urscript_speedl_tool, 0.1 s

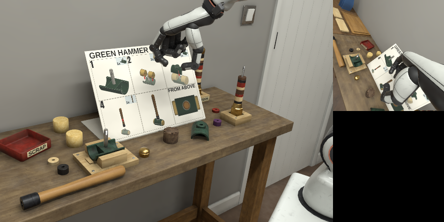R 47 308 1009, -4 100 2, -94 -5 35, 23, tips 24 36 155, 24 97 157, 9 62 105, -14 57 94, -30 55 85. Base. Camera 561, 3 41 91, 100 -7 0

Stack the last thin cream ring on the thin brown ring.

speedl(in_tool([0.000, 0.000, 0.000, 0.00, 0.00, 0.00]), a=5)
rq_move(213)
set_thumb([0.000, 0.000, 0.000])
set_index([0.000, 0.000, 0.000])
set_middle([0.000, 0.000, 0.000])
set_ring([0.000, 0.000, 0.000])
set_little([0.000, 0.000, 0.000])
set_base([0.037, 0.011, 0.45])
